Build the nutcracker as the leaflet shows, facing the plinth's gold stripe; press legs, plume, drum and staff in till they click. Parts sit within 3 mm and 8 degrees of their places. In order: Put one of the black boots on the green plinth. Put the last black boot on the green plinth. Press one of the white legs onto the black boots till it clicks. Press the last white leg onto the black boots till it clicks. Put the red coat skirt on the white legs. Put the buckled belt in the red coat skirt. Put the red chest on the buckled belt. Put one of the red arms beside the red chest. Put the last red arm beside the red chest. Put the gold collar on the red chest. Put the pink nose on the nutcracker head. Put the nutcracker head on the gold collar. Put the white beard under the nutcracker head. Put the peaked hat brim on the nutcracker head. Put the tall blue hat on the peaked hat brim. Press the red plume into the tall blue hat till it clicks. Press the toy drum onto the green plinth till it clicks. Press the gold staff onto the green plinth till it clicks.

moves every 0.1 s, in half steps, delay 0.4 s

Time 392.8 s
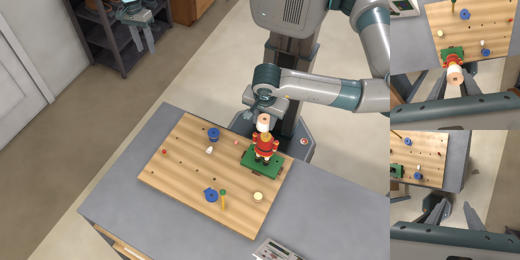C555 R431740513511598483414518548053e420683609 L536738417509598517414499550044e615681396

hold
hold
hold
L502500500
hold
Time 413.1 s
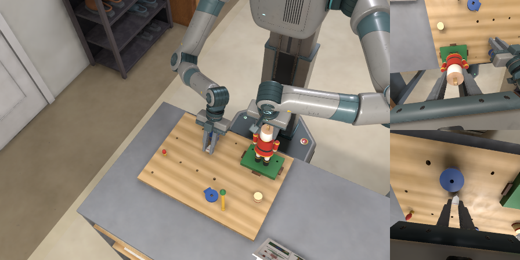C555 R486808436482594471586501450021e464770529 L540759421509598518412500547044e619693396

R508398414440492491500
R515402423436492491500e501514532
R528412445435494497500e519530550
R548434483434498507500e545550574
R566458523436502515500e571566603
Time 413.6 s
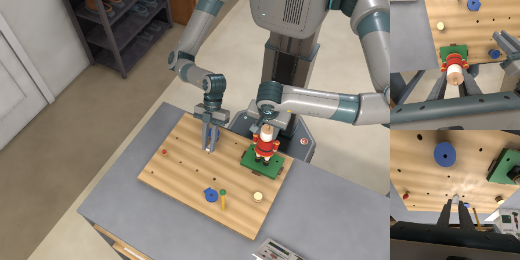C555 R487789424488583446588484455021e461768529 L540759421509598518412500547044e619693396

R578478553438506521500
R583488571443508524500
R582492577445510524500
R580496575451508523500
R575498572455508521500
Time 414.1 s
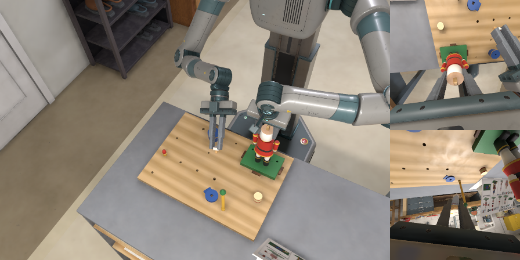C555 R496774417488548413590468470021e467776541 L540759421509598518412500547044e619693396

R572496566458508520500e656518617
R571496556464508519500e647508594
R570496548468508519500e599500556
R568492539471510520500e541500516
R575482517473516524500e539506474
